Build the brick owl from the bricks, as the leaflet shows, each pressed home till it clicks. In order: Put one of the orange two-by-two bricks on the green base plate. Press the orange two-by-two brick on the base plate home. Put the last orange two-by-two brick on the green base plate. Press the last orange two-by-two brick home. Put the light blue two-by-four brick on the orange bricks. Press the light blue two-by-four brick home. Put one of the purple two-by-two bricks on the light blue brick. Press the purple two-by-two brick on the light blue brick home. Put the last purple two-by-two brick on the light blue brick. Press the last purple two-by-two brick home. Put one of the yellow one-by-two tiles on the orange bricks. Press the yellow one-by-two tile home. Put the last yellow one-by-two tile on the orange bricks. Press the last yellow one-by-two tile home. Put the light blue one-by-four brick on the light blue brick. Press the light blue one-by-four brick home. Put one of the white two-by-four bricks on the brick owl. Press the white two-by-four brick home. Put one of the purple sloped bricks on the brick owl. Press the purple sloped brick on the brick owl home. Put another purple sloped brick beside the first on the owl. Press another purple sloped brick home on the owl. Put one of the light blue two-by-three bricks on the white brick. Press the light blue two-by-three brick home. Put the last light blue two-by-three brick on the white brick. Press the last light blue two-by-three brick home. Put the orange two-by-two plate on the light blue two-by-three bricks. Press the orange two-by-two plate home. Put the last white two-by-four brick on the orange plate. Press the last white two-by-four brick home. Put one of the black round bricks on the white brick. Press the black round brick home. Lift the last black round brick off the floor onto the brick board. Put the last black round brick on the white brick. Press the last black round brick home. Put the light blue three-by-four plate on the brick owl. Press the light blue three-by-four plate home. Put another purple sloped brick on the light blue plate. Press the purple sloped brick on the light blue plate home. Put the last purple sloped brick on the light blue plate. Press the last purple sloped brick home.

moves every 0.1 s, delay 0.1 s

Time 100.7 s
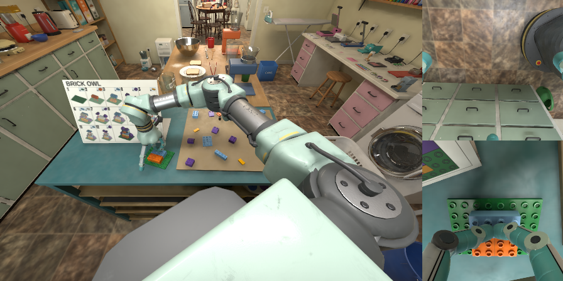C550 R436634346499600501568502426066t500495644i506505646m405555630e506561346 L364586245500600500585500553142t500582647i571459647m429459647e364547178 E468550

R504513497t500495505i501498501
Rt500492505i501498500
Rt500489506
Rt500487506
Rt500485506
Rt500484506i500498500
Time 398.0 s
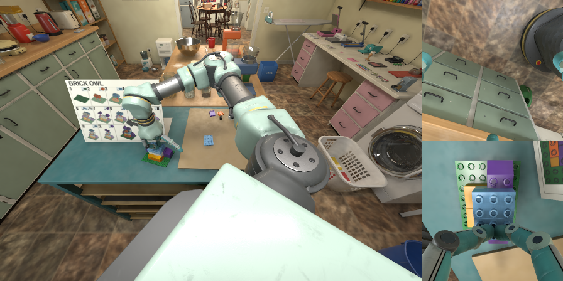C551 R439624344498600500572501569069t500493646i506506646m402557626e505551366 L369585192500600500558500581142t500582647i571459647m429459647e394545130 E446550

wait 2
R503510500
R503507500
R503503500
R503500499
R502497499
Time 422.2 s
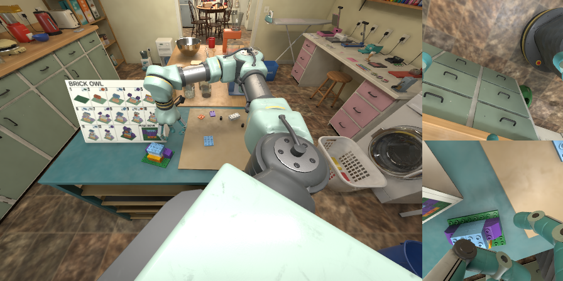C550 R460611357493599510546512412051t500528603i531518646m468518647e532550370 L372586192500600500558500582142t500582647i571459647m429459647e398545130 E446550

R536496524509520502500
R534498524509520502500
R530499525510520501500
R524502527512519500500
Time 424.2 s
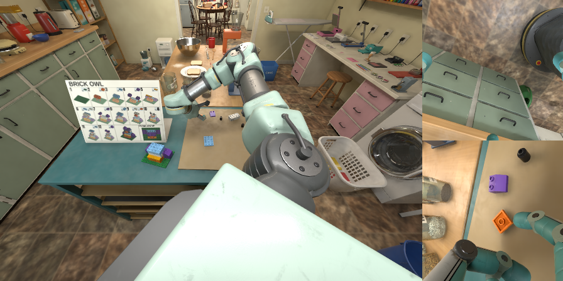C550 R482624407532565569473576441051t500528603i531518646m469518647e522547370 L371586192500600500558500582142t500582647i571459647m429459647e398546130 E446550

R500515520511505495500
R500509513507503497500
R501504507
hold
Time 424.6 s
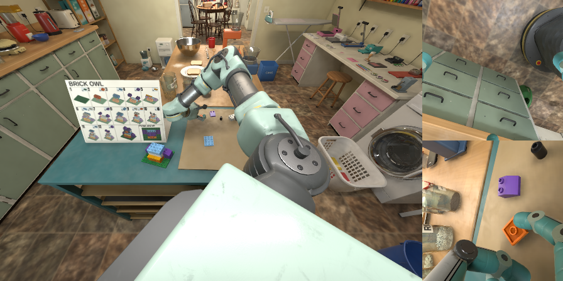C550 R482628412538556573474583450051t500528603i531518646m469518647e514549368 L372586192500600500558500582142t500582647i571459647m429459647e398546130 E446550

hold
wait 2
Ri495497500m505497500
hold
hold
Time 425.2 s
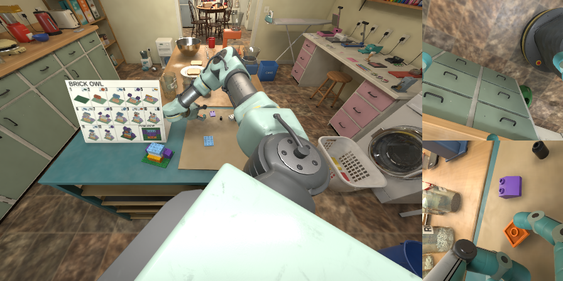C550 R482628412539556573474583450048t500528603i529516646m471517647e514549368 L372586192500600500558500582142t500582647i571459647m429459647e398546130 E446550

hold
hold
hold
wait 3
R501503500
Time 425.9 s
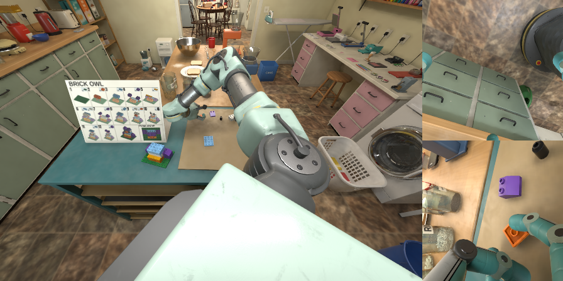C550 R482628412539556573474583450043t500528603i526515646m473515647e514549368 L372586192500600500558500582142t500582647i571459647m429459647e398546130 E446550

R502508500500501500500
R502512501
R502513501
R503513501501501500500
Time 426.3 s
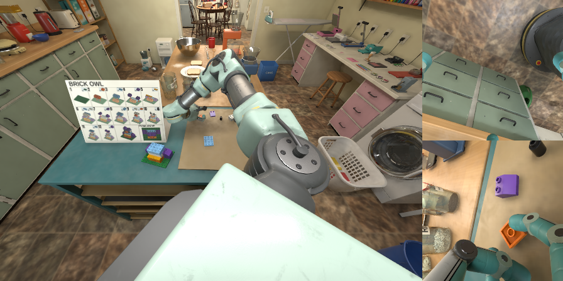C550 R483631413539556573474583451044t500528603i526515646m473515647e513552368 L372586192500600500558500582142t500582647i571459647m429459647e398546130 E446550

R503512501
R502509501500501500500
hold
hold
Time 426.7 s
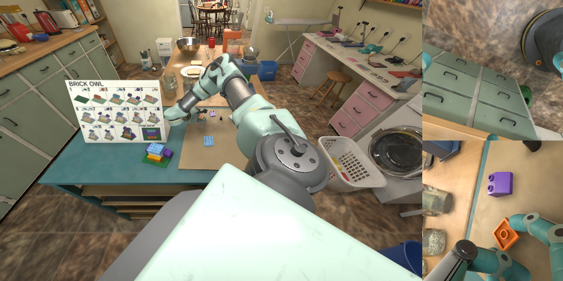C550 R483635413540556573473583451043t500528603i526515646m473515647e512554368 L372586192500600500558500582142t500582647i571459647m429459647e398546130 E446550

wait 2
R501500500
R501501500
R502503500499500499500
R501503500
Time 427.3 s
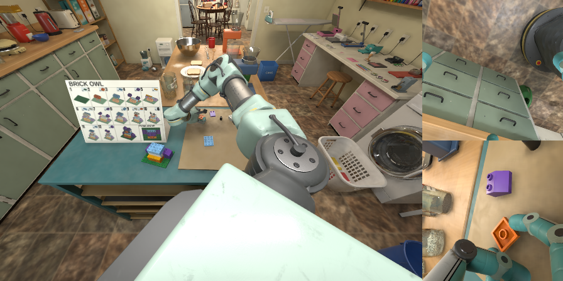C550 R483635413540556573473583451043t500528603i526515646m473515647e512555368 L372586192500600500558500582142t500582647i571459647m429459647e398546130 E446550

hold
hold
hold
R501500500m501500500
Rm501500499
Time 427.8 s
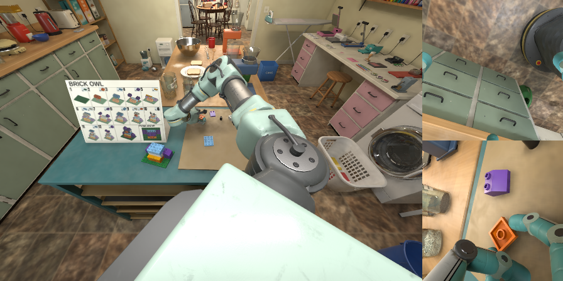C550 R483636413541556572474583450043t500528603i526515646m474515647e511555368 L372586192500600500558500582142t500582647i571459647m429459647e398546130 E446550

hold
R502500500m500501499
Rm499502500
Rm498503501
Rm498504502
Rm497505503
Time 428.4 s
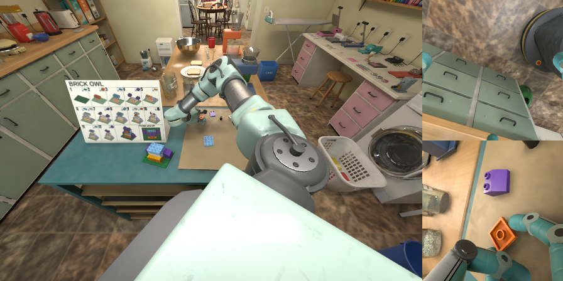C550 R483636413541556572474583450043t500528603i526515646m474514647e511555368 L372586192500600500558500582142t500582647i571459647m429459647e398546130 E446550

Rm498505503
R501500500
Ri492496500m498504501
Rm509496500
Rm509497500
Ri496498500m509497500
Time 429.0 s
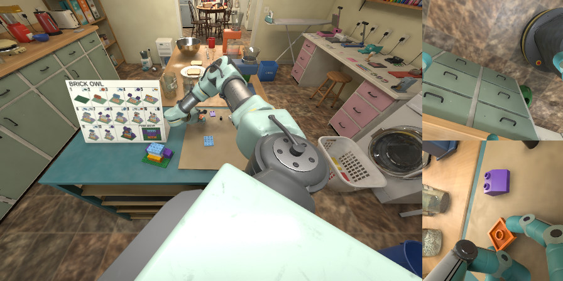C550 R483636414540556572474583450037t500528603i521512647m476513648e511556368 L372586192500600500558500582142t500582647i571459647m429459647e398546130 E446550

Ri493498499
Ri488497498
Ri487498497
Ri484499495
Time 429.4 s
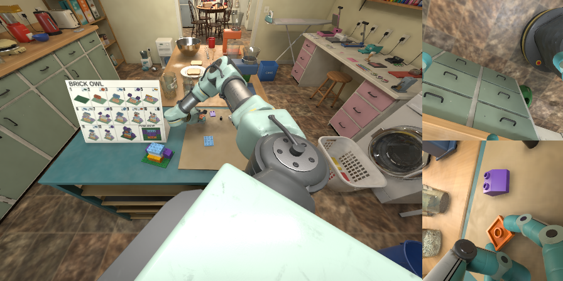C550 R483637413541556572474583450035t500528603i521510648m477511649e511556368 L372586192500600500558500582142t500582647i571459647m429459647e398546130 E446550

Ri484500494
Ri485502494
hold
hold
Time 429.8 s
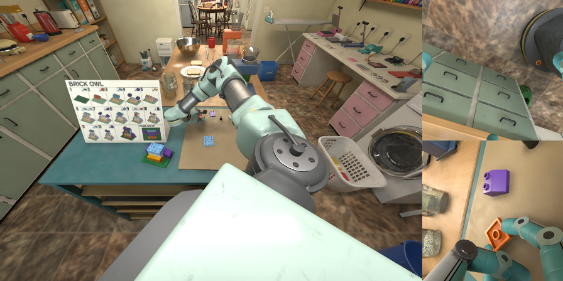C550 R483637413541556572474583450035t500528603i516511647m474511650e511556368 L372586192500600500558500582142t500582647i571459647m429459647e398546130 E446550

hold
hold
R501497500
R501495499
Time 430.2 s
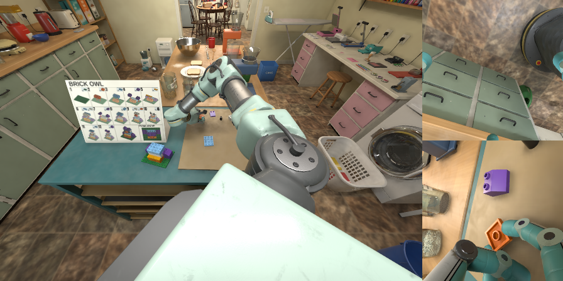C550 R483636414541556572474583450035t500528603i516512646m473511650e511555368 L372586192500600500558500582142t500582647i571459647m429459647e398546130 E446550

R501493499
R502492499
R502491500
R502491500
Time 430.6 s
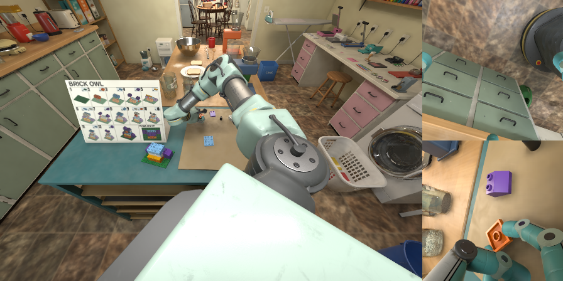C550 R483635413541556572474583450036t500528603i515512646m472512651e512554368 L372586192500600500558500582142t500582647i571459647m429459647e398546130 E446550

hold
hold
hold
hold
R501492499
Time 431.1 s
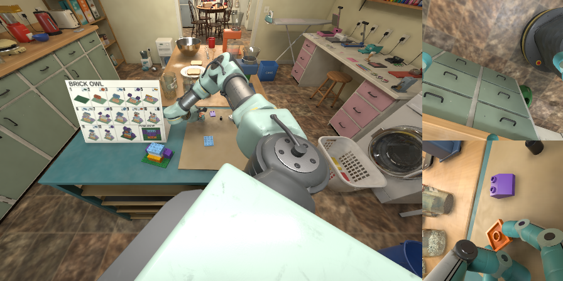C550 R483633413541556572474583450036t500528603i515512646m472512651e512553368 L372586192500600500558500582142t500582647i571459647m429459647e398546130 E446550

R501484499
R501478500
R501476500500500499500
R501479499497496494500
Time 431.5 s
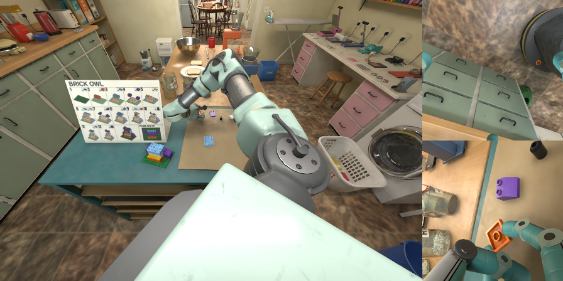C550 R483628413541556572474583450036t500528603i515512646m472512651e514550368 L372586192500600500558500582142t500582647i571459647m429459647e398546130 E446550

R501483498494492488500
R501488497491489484500
R500491497490488482500e487488497
R500494497490488481500
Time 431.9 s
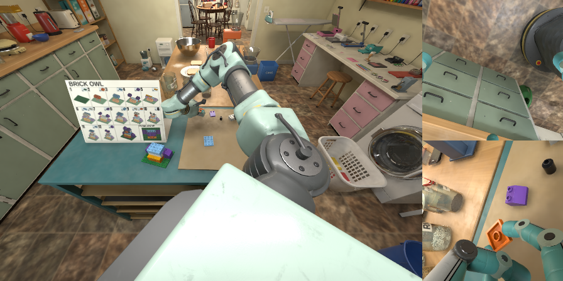C550 R483624413542555572491581442036t500528603i515512646m472512651e513545368 L372586192500600500558500582142t500582647i571459647m429459647e398546130 E446550

R500496496490488481500
R500498496489488481500
R501499496489487481500
R501500496489487481500
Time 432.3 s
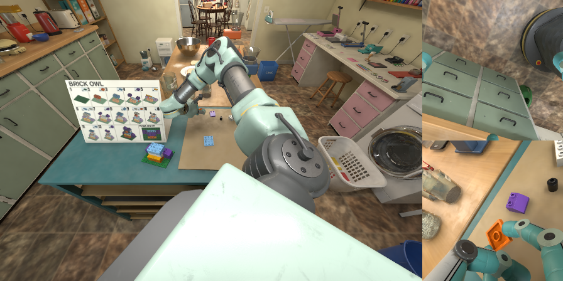C550 R483623412544554572516574434036t500528603i515512646m472512651e509542367 L372586192500600500558500582142t500582647i571459647m429459647e398546130 E446550

R501500496489487481500
R501501496489488481500
R500500496489488481500e491503498
R500501495489488482500
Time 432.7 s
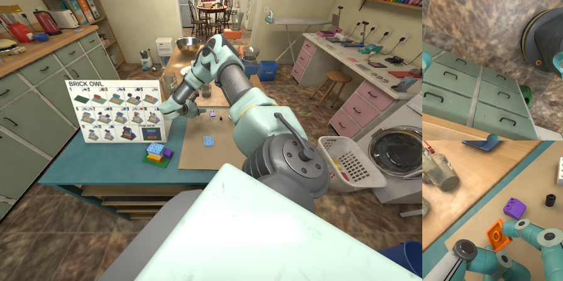C550 R483624411545553572540560430036t500528603i515512646m472512651e505541366 L372586192500600500558500582142t500582647i571459647m429459647e398546130 E446550

R501501495488488482500
R501501495488488482500e494504499
R501501495488488481500
R501502495488488481500e494506499
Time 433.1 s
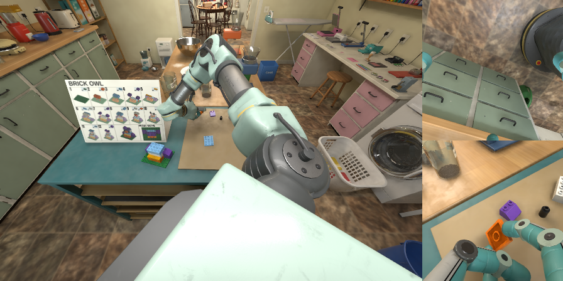C550 R483624409547553571559541431036t500528603i515512646m472512651e504541366 L372585192500600500558500582142t500582647i571459647m429459647e398546130 E446550

R501502495488488481500
R502502495488488482500e495505499
R502501495488488482500
R502501495488488482500
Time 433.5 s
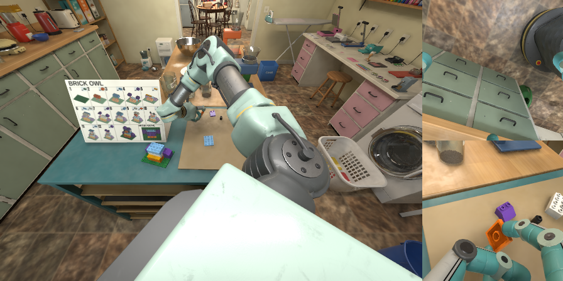C550 R483625408548552570574518436036t500528603i515512646m472512651e503542365 L372585192500600500558500582142t500582647i571459647m429459647e398546130 E446550

R502501495488488482500
R502502495488488482500
R503502494488489481500
R503502494488489481500
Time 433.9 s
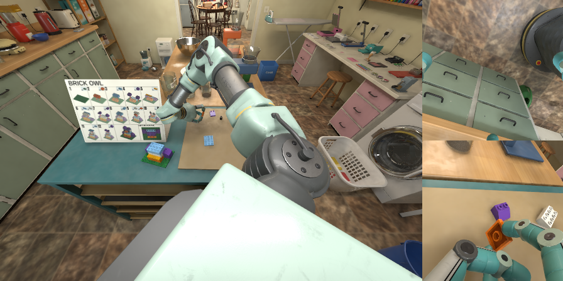C551 R487624401551551569582495443036t500528603i515512646m472512651e504541360 L370584190500600500560500580142t500582647i571459647m429459647e395544127 E446550

R503502494487489481500
R503501494487488482500
R503501494487488482500
R504502493487488482500
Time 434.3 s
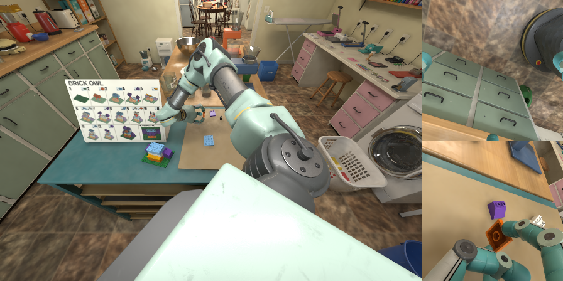C551 R488625399553550568585470456036t500528603i515512646m472512651e503541359 L370584190500600500560500580142t500582647i571459647m429459647e395544127 E446550

R504503493487489482500
R504505494487489482500
R504506494487489482500
R504506494487489482500
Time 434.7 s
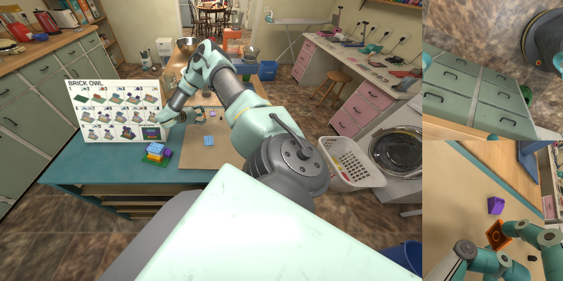C551 R489626397555550568581449472036t500528603i515512646m472512651e502543359 L370584190500600500560500580142t500582647i571459647m429459647e395544127 E446550

R504506493486489482500e498509500
R504505493486489482500
R504505493486489482500e498509500
R504505494486489482500
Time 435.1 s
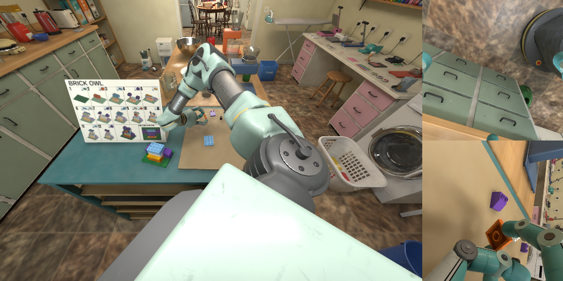C551 R490628395556549567571431491036t500528603i515512646m472512651e502545359 L370584190500600500560500580142t500582647i571459647m429459647e395544127 E446550

R505505493486489482500e496508499
R505505494486489483500
R505505493486489483500
R505504494486490483500
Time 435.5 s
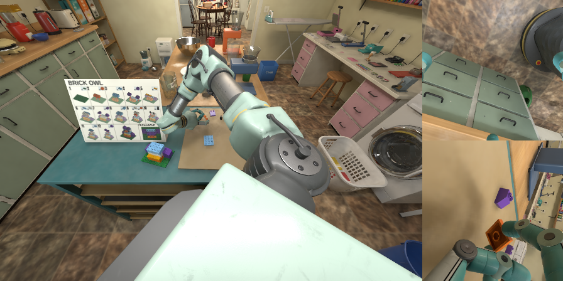C551 R491630393557548566557418510036t500528603i515512646m472512651e501546359 L370584190500600500560500580142t500582647i571459647m429459647e395544127 E446550

R505504494486490482500
R506504494486490482500
R505504494487490483500
R504503495490492488500
